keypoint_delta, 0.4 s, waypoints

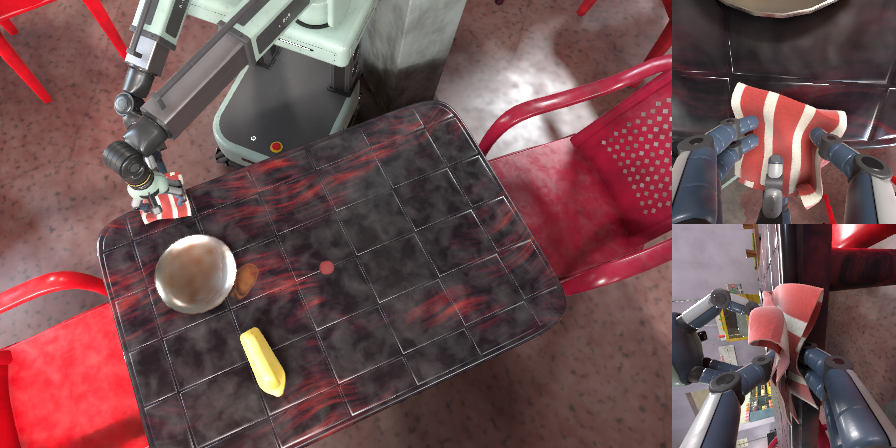R -446 1134 503, 40 22 -89, -10 97 20, 2, tips 0 -11 147, 12 7 148, -12 9 148. L -434 1120 457, 1 100 0, -91 1 -41, 56, tips 0 37 146, 12 -36 147, -12 -36 147. Camera 1860, 0 94 34, 100 0 0

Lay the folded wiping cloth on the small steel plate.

R501501500497504500499495498t500514494i500491496m500490496 L502500500500499503492501497t500500500i500501501m500502501
